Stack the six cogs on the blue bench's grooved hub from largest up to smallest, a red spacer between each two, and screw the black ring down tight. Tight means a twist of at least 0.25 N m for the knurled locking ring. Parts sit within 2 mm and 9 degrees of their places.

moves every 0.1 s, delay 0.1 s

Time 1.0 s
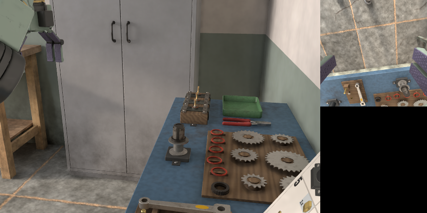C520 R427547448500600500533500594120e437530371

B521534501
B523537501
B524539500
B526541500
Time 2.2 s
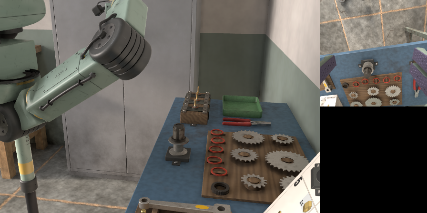C520 R476548488500600500533500594120e486530411

B522536500
B521535500
B519531501
B518528501
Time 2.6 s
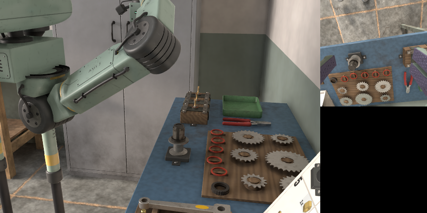C520 R490548500500600500533500594120e500530422

B515524500
B513521500
B510517500
B508512500
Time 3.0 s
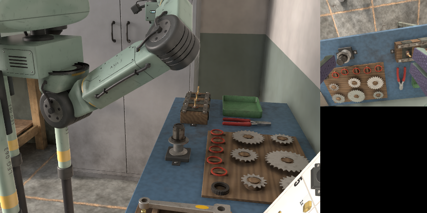C520 R500548508500600500533500595120e509530430

B505508500
hold
hold
hold
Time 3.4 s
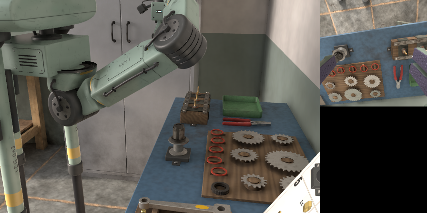C520 R503548510500600500533500595120e511530431

hold
hold
hold
R504503497500501500500
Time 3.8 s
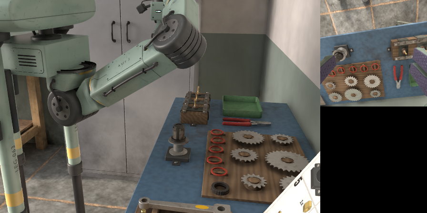C520 R502548510500600500533500595120e511530431

R509506493500502500500
R515508489500502500500e499508487
R518509487500503500500e498508485
R521511484500504500500e497510483
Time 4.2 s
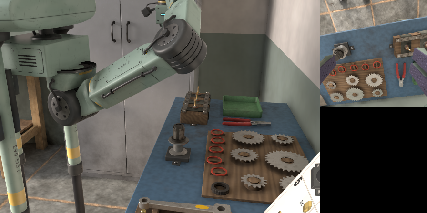C520 R507550506500600500535500594120e511532428

R525514481500504500500e497513481
R528516478500505500500e493510478
R529517477500505500500e486503475
R530517477500505499500e487505478
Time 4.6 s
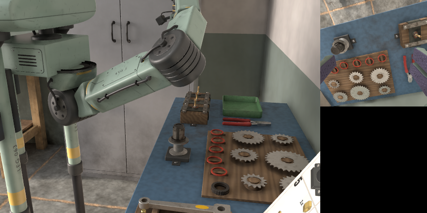C520 R519557497499600500542500591120e509537419

R530517477500505499500e487504481
R531518475500505500500e486501482
R530517476500505499500e490505484
R529517477500506499500
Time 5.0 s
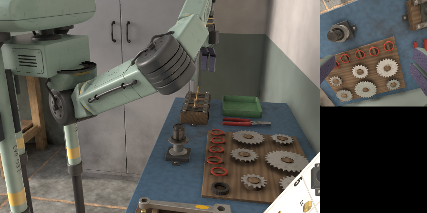C520 R534565486500600500550500587120e502539408

R530517476500506499500
R528515477499505500500e496506492
R524513481499504500500e491495493
R522511484500504499500e492495495
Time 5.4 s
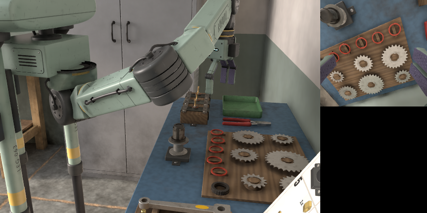C520 R545572477499600500556501583120e501543405

R520510485500503499500
R515509488500502499500
R510507492500502499500
R505504496
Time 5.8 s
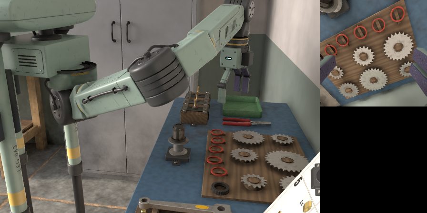C520 R553576471500600500559500580120e500543403

R502501499
hold
hold
R505504497500501500500
R511508493500502500500
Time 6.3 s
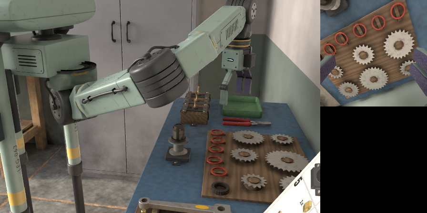C520 R553577470500600500560500580120e500544403

R517511489500503500500
R521513485500503500500
R525517482500504500500
R527519481500505500500
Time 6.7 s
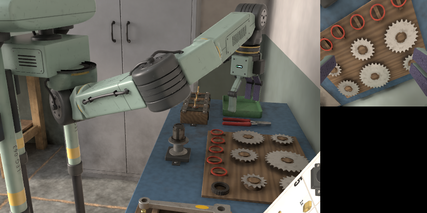C520 R562582465500600500564500577120e501548403

R529520480500505499500
R530521478500505499500
R530522477499505499500
R529523477499505499500
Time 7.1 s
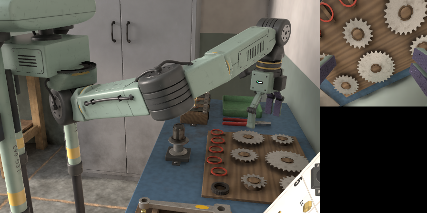C520 R575592455499600500569500572120e504553404

R527524479500505499500
R525526481500504499500
R519528487500503499500
R510528494
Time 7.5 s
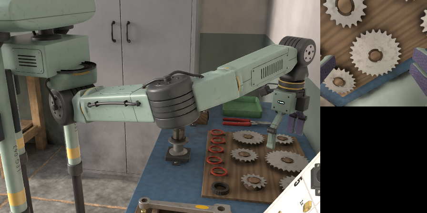C520 R586603446499600500574500567120e508559405

R505524497
R502518498
R501508500
hold
